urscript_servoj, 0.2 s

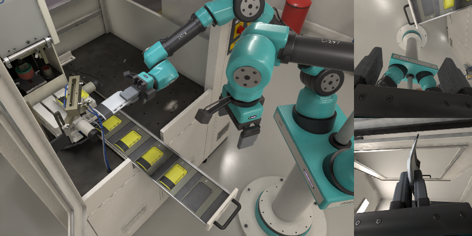R joints 0 43 79 117 45 -61, 817 -101 412, 78 62 11, 14 0 -99, 8. L joints -26 18 84 -18 88 37, 552 180 558, -1 0 -100, 16 -99 0, 94. Camera 761 580 1098, -11 -63 -77, -99 17 0
servoj([0.0071, 0.7524, 1.3783, 2.0380, 0.7795, -1.0711]) # right
rq_move(232) # right
servoj([-0.4516, 0.3154, 1.4586, -0.3094, 1.5315, 0.6534]) # left
rq_move(0) # left

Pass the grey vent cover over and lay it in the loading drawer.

servoj([-0.0011, 0.7291, 1.4847, 2.1115, 0.8175, -1.1739]) # right
rq_move(237) # right
servoj([-0.4546, 0.3801, 1.4155, -0.3119, 1.5039, 0.7293]) # left
